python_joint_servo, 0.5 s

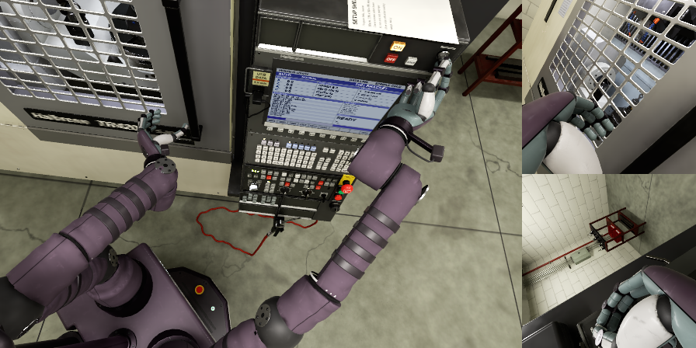R joints -10 45 21 27 141 -20 -21, 857 -47 1636, 69 39 61, 71 -19 -68, 0, tips 19 35 138, 21 49 136, 5 50 134, -8 32 71, -22 31 63. L joints 65 -41 58 134 101 -44 9, 447 381 1283, 86 41 -30, 43 -90 0, 75, tips 15 3 140, 21 -87 140, 4 -87 141, -12 -88 136, -27 -90 121. Torso joints 596. Camera 262 -135 2081, 33 26 -91, 77 -64 9
right.servo_j([-0.182, 0.790, 0.366, 0.479, 2.459, -0.349, -0.374])
right.gripper.move(0.000)
right.move_thumb(0.019, 0.035, 0.138)
right.move_index(0.021, 0.049, 0.136)
right.move_middle(0.005, 0.050, 0.134)
right.move_ring(-0.008, 0.032, 0.071)
right.move_little(-0.022, 0.031, 0.063)
left.servo_j([1.133, -0.715, 1.013, 2.334, 1.767, -0.761, 0.156])
left.gripper.move(0.075)
left.move_thumb(0.015, 0.003, 0.140)
left.move_index(0.021, -0.087, 0.140)
left.move_middle(0.004, -0.087, 0.141)
left.move_ring(-0.012, -0.088, 0.136)
left.move_little(-0.027, -0.090, 0.121)
torso.move(0.596)

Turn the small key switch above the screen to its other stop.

right.servo_j([-0.156, 0.738, 0.365, 0.564, 2.446, -0.318, -0.335])
right.gripper.move(0.012)
right.move_thumb(0.019, 0.025, 0.139)
right.move_index(0.022, 0.058, 0.138)
right.move_middle(0.004, 0.059, 0.136)
left.servo_j([1.132, -0.715, 1.013, 2.334, 1.767, -0.761, 0.155])
left.gripper.move(0.076)
left.move_thumb(0.015, 0.004, 0.140)
left.move_index(0.020, -0.087, 0.140)
